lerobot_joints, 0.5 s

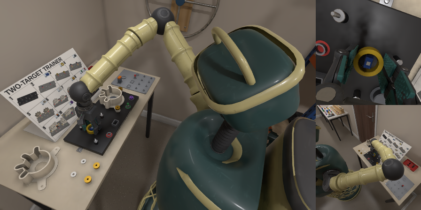R joints 125 24 60 118 -67 -64 -23, 591 25 44, 0 0 -100, 98 22 0, 51. Torso joints 420. Base. Camera 101 324 737, 31 -64 -70, -85 -51 9
{"j1.pos": 124.5, "j2.pos": 23.7, "j3.pos": 59.9, "j4.pos": 117.7, "j5.pos": -66.6, "j6.pos": -64.4, "j7.pos": -22.6, "grip.pos": 46, "t1.pos": 420.2, "forward.pos": 0.0, "left.pos": 0.0, "turn_left.pos": 0.0}

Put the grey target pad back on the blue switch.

{"j1.pos": 124.6, "j2.pos": 23.7, "j3.pos": 59.8, "j4.pos": 117.8, "j5.pos": -66.6, "j6.pos": -64.3, "j7.pos": -22.6, "grip.pos": 56, "t1.pos": 419.7, "forward.pos": 0.1, "left.pos": 0.1, "turn_left.pos": 0.0}
